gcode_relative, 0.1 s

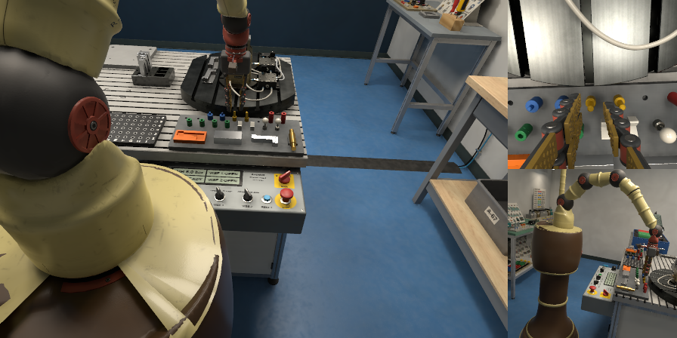R 649 -300 981, 0 0 -100, -23 -97 0, 28. Base. Camera -250 -154 1505, 72 -18 -67, -21 -98 4

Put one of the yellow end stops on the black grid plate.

G91 G1 X-0.1 Y0.2 Z-0.5
